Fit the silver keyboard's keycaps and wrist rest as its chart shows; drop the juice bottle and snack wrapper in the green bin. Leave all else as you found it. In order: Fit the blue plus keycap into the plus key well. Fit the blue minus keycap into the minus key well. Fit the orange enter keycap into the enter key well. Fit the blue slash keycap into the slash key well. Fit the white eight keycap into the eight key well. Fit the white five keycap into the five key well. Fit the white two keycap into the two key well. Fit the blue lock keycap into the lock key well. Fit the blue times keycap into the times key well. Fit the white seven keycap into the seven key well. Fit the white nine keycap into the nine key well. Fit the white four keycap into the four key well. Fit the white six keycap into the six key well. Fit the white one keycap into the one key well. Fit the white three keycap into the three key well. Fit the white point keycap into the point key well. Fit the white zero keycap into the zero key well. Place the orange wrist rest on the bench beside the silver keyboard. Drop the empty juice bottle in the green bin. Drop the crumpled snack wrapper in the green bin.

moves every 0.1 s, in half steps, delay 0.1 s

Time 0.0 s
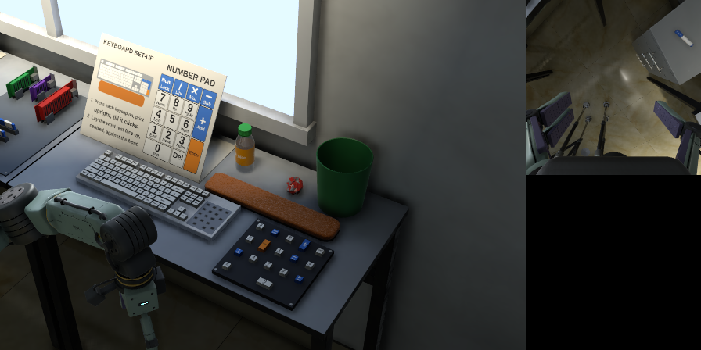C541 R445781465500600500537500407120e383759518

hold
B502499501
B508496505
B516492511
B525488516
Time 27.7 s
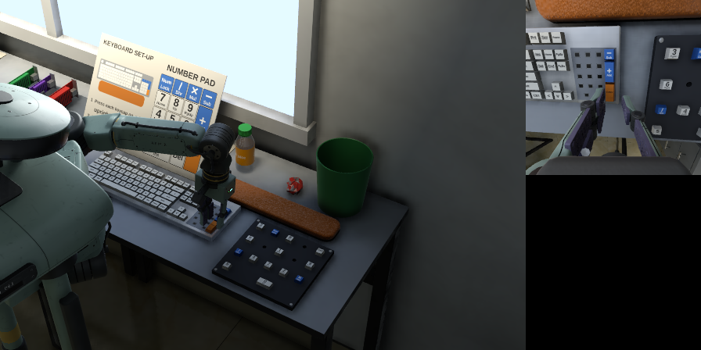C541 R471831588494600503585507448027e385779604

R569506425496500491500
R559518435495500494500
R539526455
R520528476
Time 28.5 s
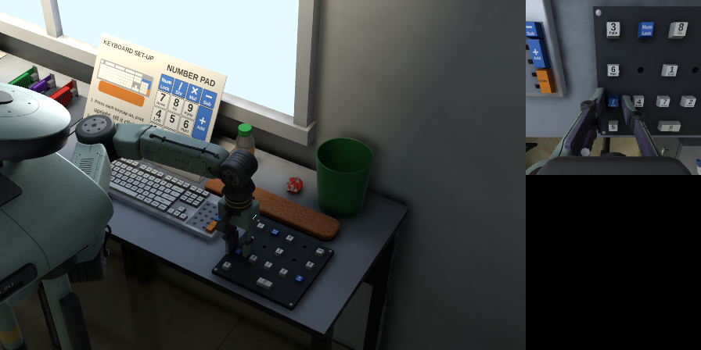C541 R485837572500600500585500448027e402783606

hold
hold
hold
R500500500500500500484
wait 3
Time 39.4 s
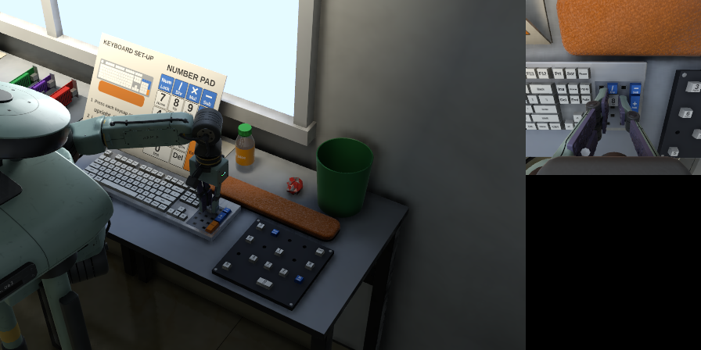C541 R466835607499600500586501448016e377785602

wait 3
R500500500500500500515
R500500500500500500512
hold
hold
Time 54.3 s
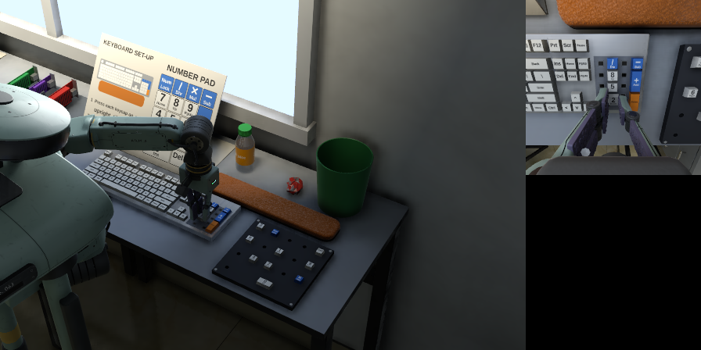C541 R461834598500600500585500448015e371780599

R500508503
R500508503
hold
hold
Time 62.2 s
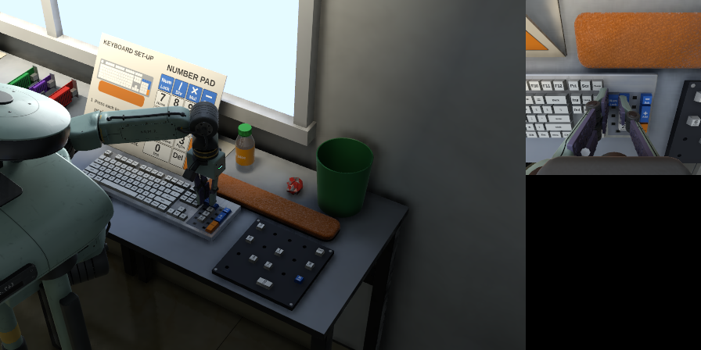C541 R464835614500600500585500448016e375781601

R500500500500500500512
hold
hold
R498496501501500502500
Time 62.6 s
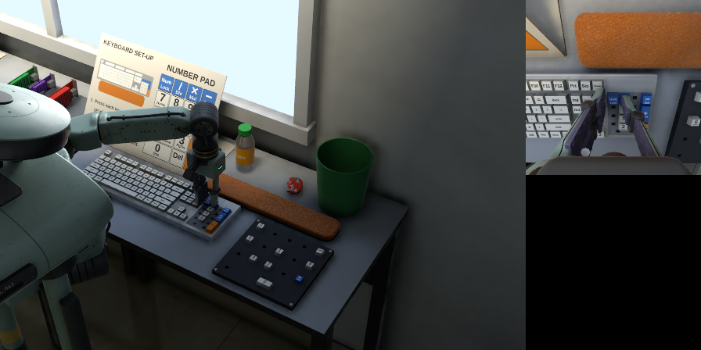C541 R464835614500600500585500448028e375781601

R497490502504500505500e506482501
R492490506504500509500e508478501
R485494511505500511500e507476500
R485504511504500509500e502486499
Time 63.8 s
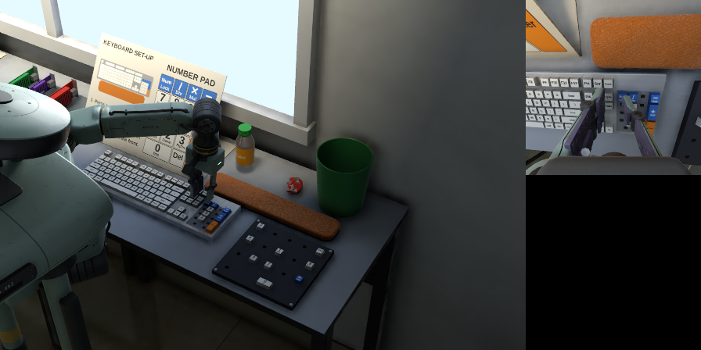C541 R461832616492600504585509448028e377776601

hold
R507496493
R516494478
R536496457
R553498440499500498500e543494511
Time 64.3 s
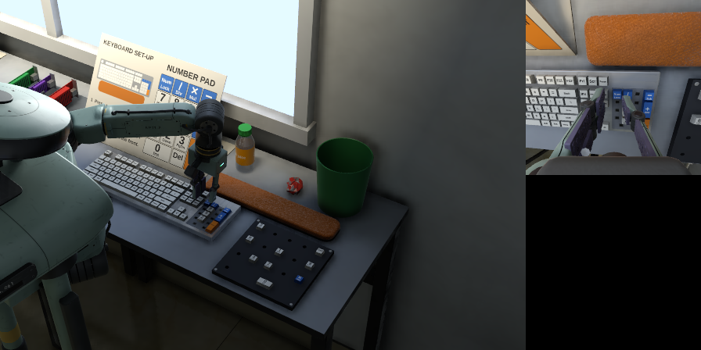C541 R464831613492600505585509448028e378776602

R568500426498500497500e559496514
R574500422498500497500e567496513
R577500419496500495500
R576500420496500495500
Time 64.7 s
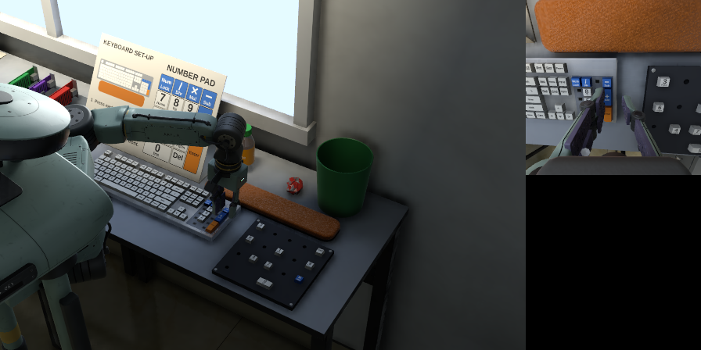C541 R476831599494600504585507448028e390775604

R574500422496500495500
R574502422496500495500e580500501
R572502423496500495500e579496497
R570500422498500494500e577500494
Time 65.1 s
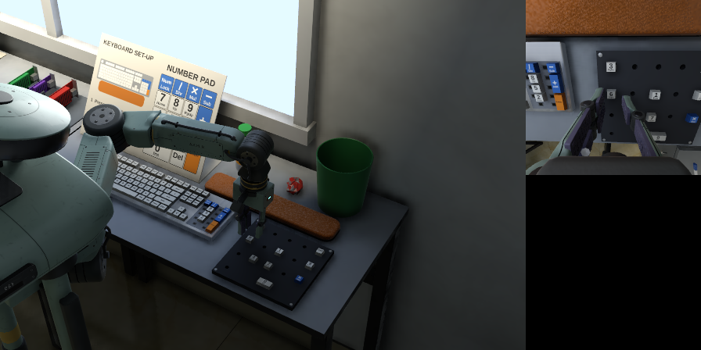C541 R494831580497600501585503448028e408775605

R572500418e585498488
R572500416498500497500e590496481
R571500417e591496476
R569504421e590502471
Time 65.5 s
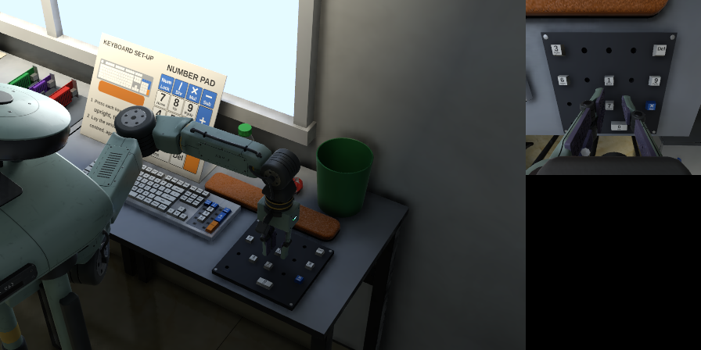C541 R510831562499600500586501448028e426774603

R554516438e570504474
R540528453
R522530476
R505524494
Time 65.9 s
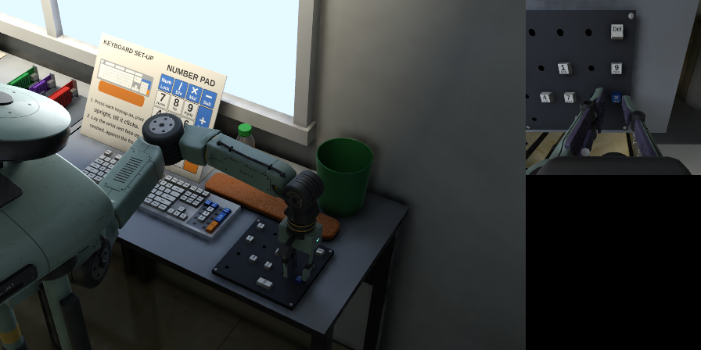C541 R520835550499600500585501448028e443775597

R498514501
hold
R500500500
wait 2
R500500500500500500484
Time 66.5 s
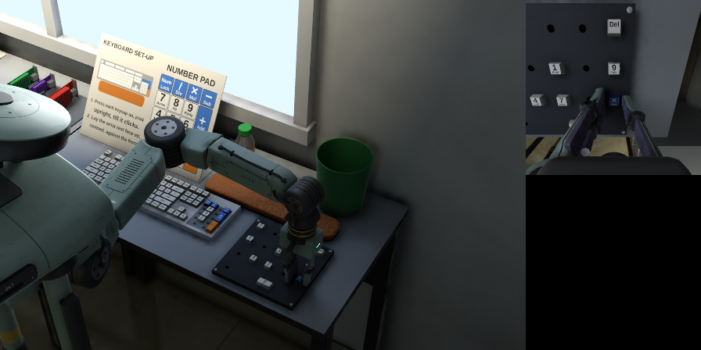C541 R521838550500600500586500448028e443777597

hold
hold
hold
hold
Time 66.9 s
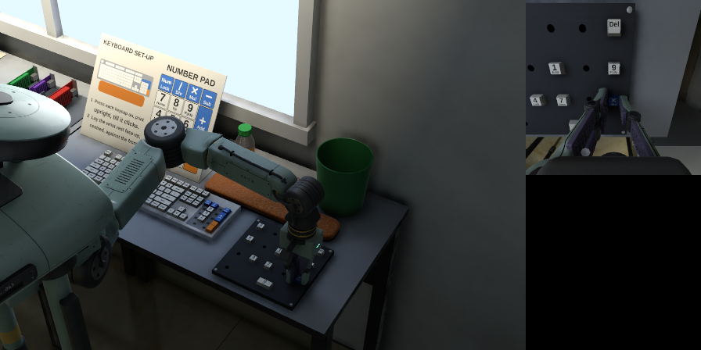C541 R521838550500600500586500448016e443777597

hold
R500494500500500500495
R500484500
R493474510
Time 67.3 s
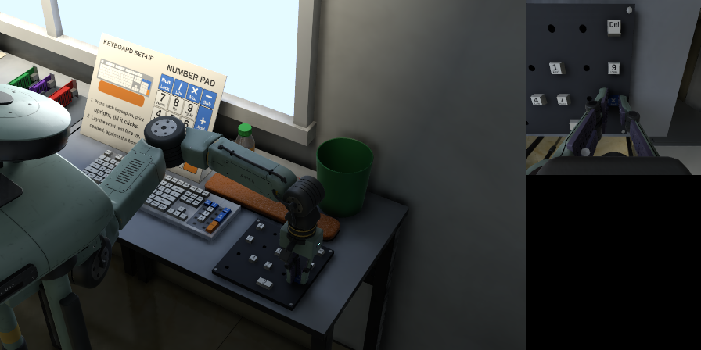C541 R521837550500600500586500448016e443777597

R480468530
R460472551
R442484569e420490529
R431496579
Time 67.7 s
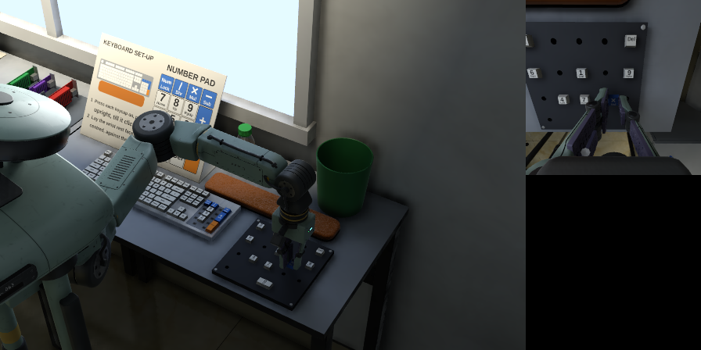C541 R515831557500600500585500448016e437775599

R429502583
R429502586e407506518
R431498585e409502511
R429496586e410500506
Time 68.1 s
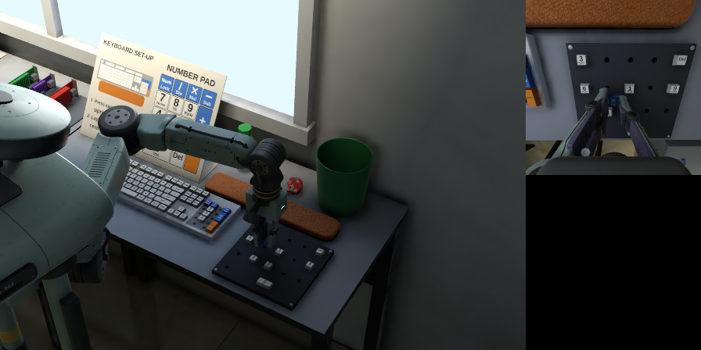C541 R499831575500600500586499448016e417775605

R429500586e412506502
R431502585e419506497
R429502586e421506493
R433504581e424508491
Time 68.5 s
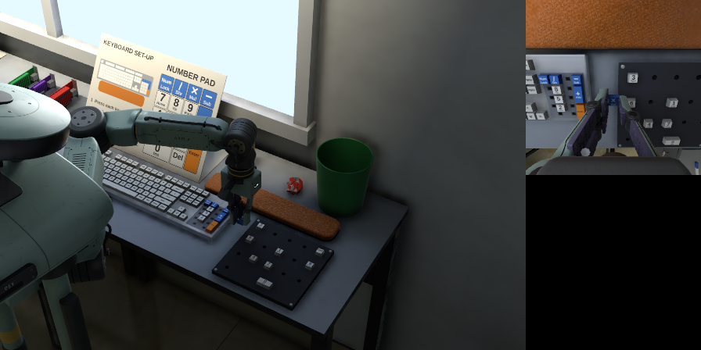C541 R484831594500600500585500448016e397777605

R440506573e436510490
R455512557e457510492
R475518533
R491516514
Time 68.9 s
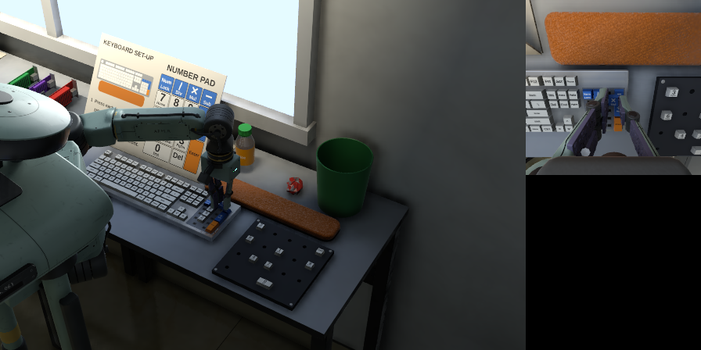C541 R473833608500600499586499448016e383779603

R498508504
hold
R500500500
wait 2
R499504498
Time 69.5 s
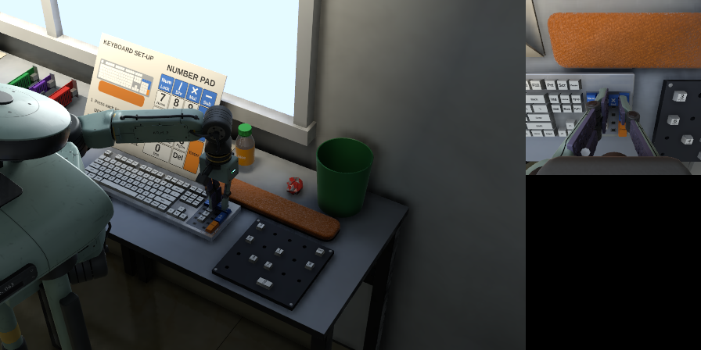C541 R472834609500600500585500448016e382780603

R499506498
hold
R500502500
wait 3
R500502500500500500515
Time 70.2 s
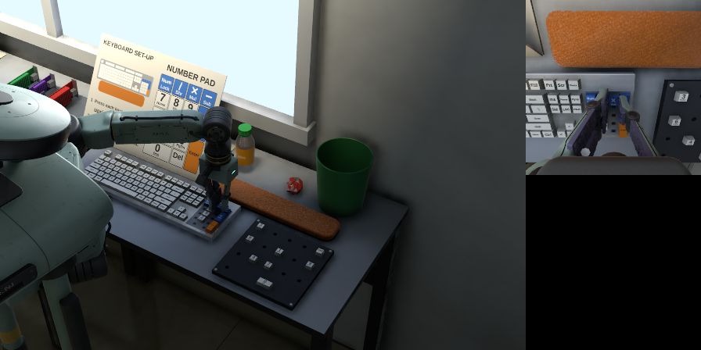C541 R472835608500600500586500448016e382780603

R500502500500500500512
hold
hold
hold
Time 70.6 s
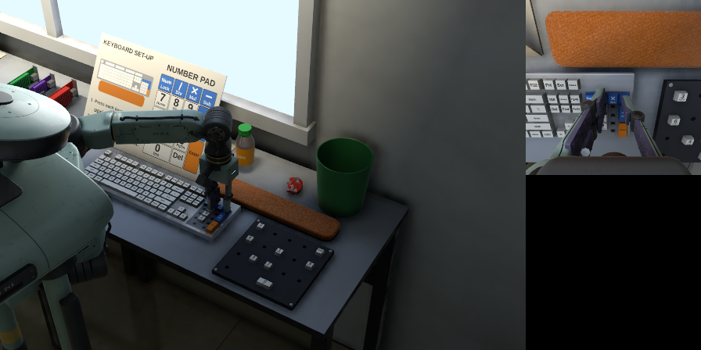C541 R472835608500600500585500448028e382780603

hold
R498500504501500502500
R496494505504500505500
R491490509506500508500
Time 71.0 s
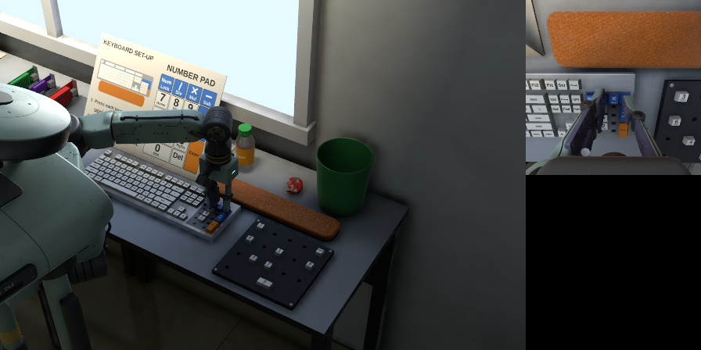C541 R472835609499600500585501448028e382780603

R487492512505500511500
R485502511504500509500
R492514506504500505500
R498508501
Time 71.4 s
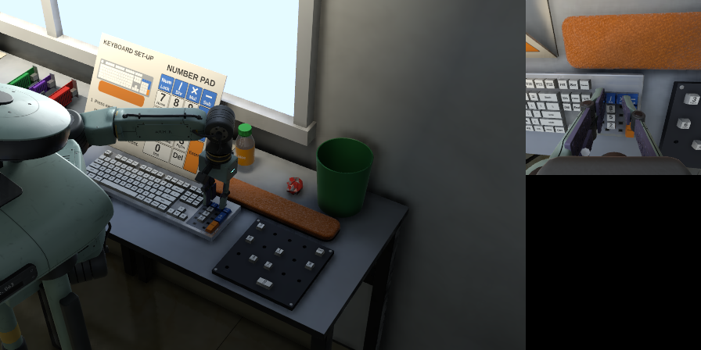C541 R470834611493600504585508448028e384777603

R500490500
R503482500
R502486499
R500496500
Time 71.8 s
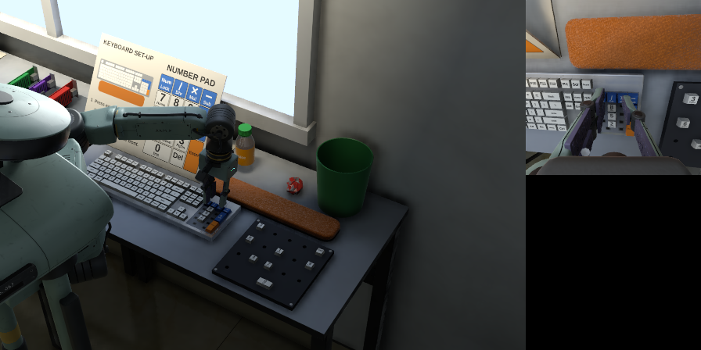C541 R470833611493600505585509448028e384777603

hold
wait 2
R506496491
R514494478e511490502
R528494460499500498500e525490504
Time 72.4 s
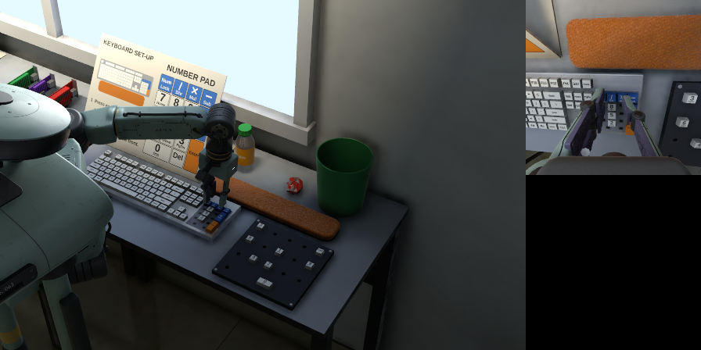C541 R470832610493600505585509448028e384777603

R539498442e532494507
R549500428498500497500e540500508
R555498418496500495500e550504508
R555498413495500494500e552504507
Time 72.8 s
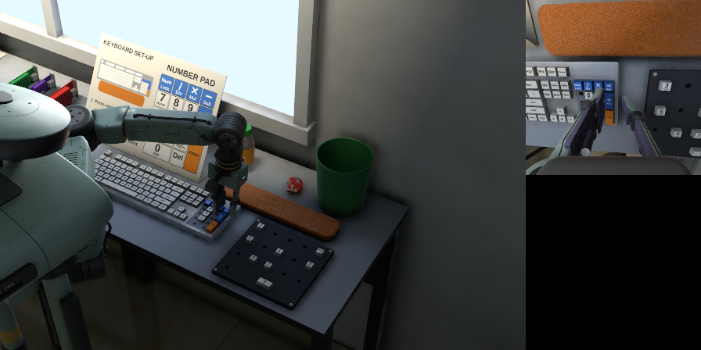C541 R478831599494600504585507448028e392775605

R555500413495500494500e558504505
R559500411495500494500e564502503
R560502412496500495500e572500500
R557502415e578496495
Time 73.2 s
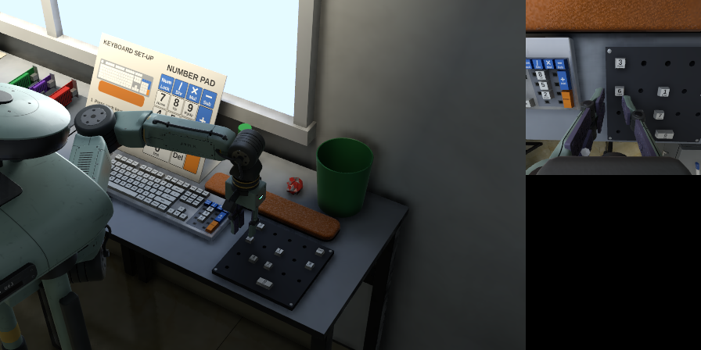C541 R488831582498600501586503448028e405775606

R552504418e580498491
R540516436499500498500e563506491
R530526453e543508494
R514528478e522514496
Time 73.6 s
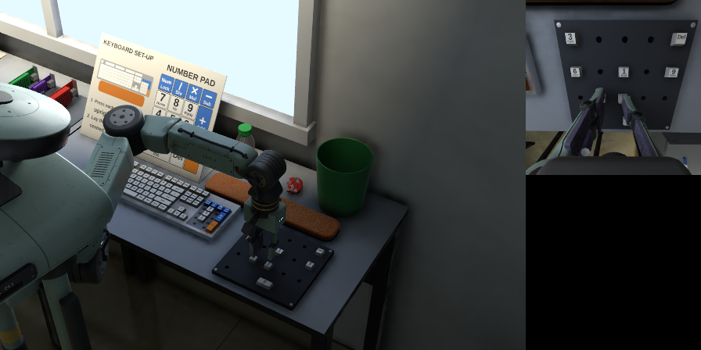C541 R501832563499600501586501448028e421775604

R503522493e501512502
R500512500
hold
hold
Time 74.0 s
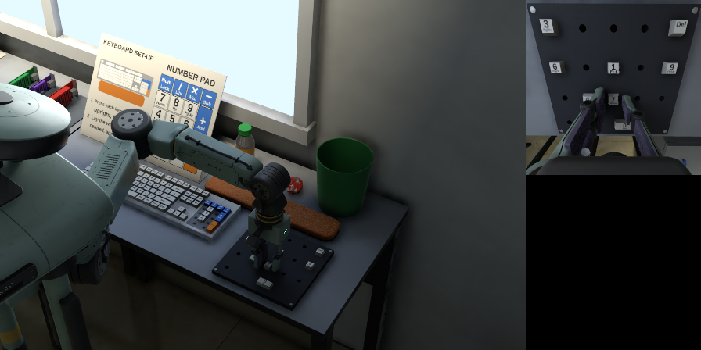C541 R503837560500600500586500448028e424777604

hold
hold
R500500500500500500484
hold
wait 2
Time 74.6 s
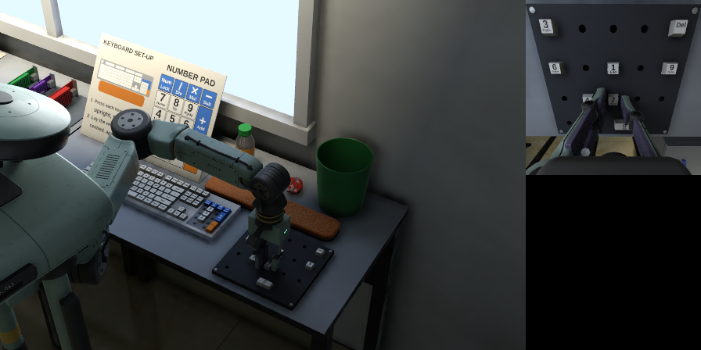C541 R503837560500600500586500448024e424777604

hold
hold
R500496500
R498486501500500500496
R493474510
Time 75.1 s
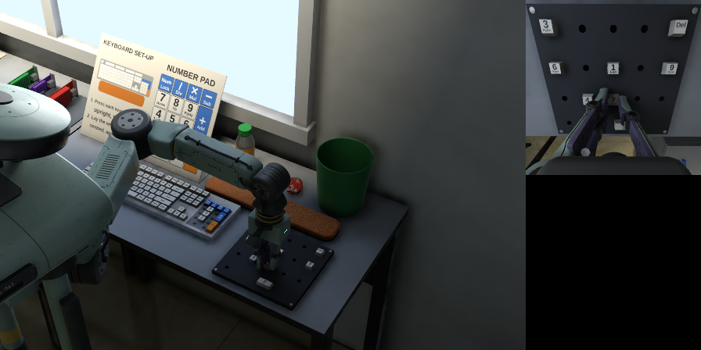C541 R503837560500600500586500448015e424777604

R479466525
R458470545
R444486565
R434498580e404504508
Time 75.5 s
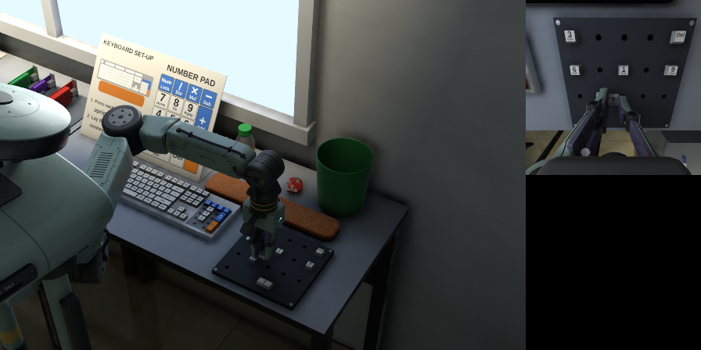C541 R498831565500600500586500448015e417775605

R431500585e402502502
R429500586e406506496
R429502583e413510492
R429504586e412508487
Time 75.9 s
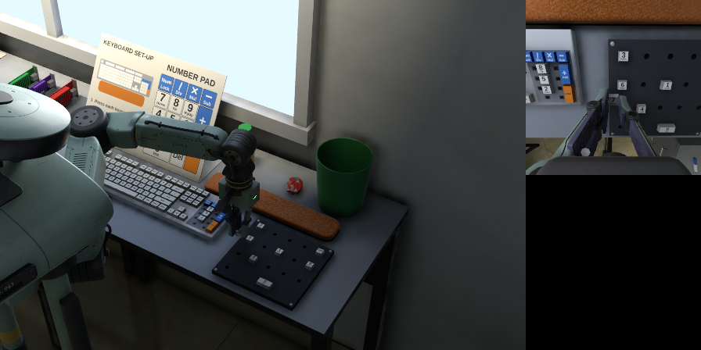C541 R484830583500600500586500448015e396777605

R431500585e419508484
R433500578e431510483
R437504573e440506482
R453512554
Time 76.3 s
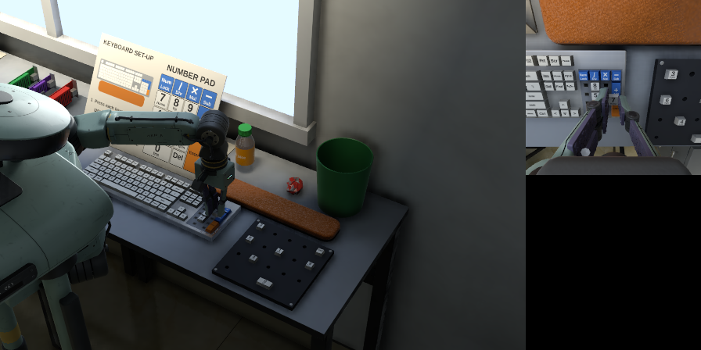C541 R469831601500600500586499448015e378779602

R473518532
R489514513
R496508505
hold
